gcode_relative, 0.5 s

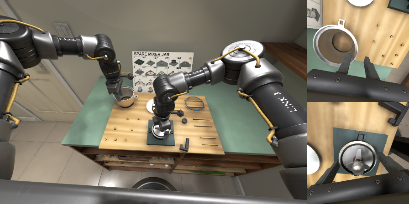R 418 -23 63, -1 0 -100, -94 -35 1, 110. L 566 224 145, 0 0 -100, -100 0 0, 36. Base. Camera 128 4 622, 65 3 -76, 5 -100 0

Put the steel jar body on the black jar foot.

T1 G91 G1 X0.2 Y0.0 Z24.1 A0.0 B0.0 C0.0 S110.0
T2 G91 G1 X4.2 Y0.2 Z1.7 A0.0 B0.1 C-9.2 S81.2
